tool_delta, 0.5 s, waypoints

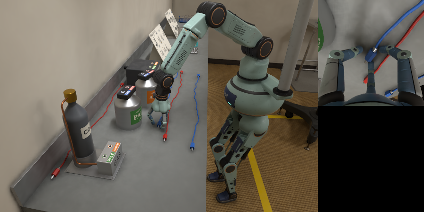R 6 681 921, -7 100 0, 99 7 -15, 45, tips 0 -31 147, 27 15 146, -26 15 146. Base. Camera 1516, 0 53 85, 100 -1 0

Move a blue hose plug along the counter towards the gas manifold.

R500500502500500500484t500510500i495497501m507497500
